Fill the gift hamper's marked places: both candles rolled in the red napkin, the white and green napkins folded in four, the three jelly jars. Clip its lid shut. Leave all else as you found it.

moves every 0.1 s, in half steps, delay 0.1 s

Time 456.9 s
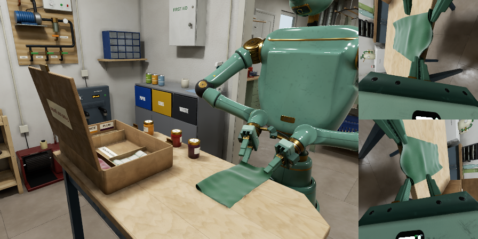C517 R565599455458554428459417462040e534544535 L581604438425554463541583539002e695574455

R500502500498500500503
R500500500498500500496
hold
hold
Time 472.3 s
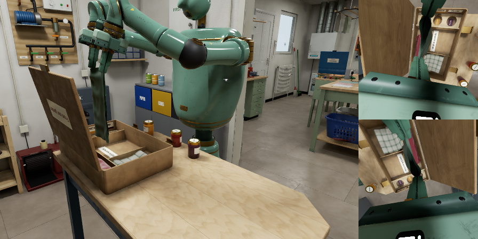C517 R417516480489595469424472441002e421482568 L434519461467594497575528559002e512501442

R497518503505496495500 L501522506505496495500
R498518500505496495500 L501522506505496495500
R498518500505496495500 L501522506505494493500
R498520500505494495500 L501524506505494493500
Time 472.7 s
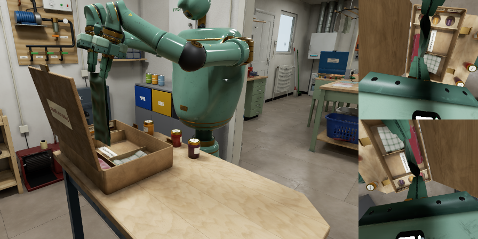C517 R417520481494596473425478437002e421485566 L434524462471596499574523563002e511503443

R498520500505494493500 L501524506505496493500
R498520500505496493500 L501524506505496495500
R496516501505496495500 L501520506505496495500
R498514502503496497500 L501518504505496495500
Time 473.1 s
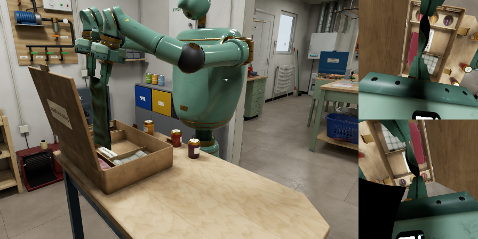C517 R416524481499597475427483434002e421487565 L434529463475597501573518566002e511504443

R500512502502498498500 L501514504
R498508502502498498500 L501510504502498498500
L502504502
R502500500
